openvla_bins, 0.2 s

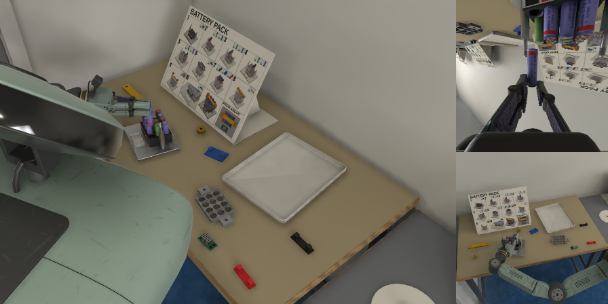R -239 -132 1302, 99 6 11, -4 -67 74, 17. Base. Camera 925, 0 -75 -67

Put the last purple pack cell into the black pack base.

126 141 143 126 130 124 0 128 128 128
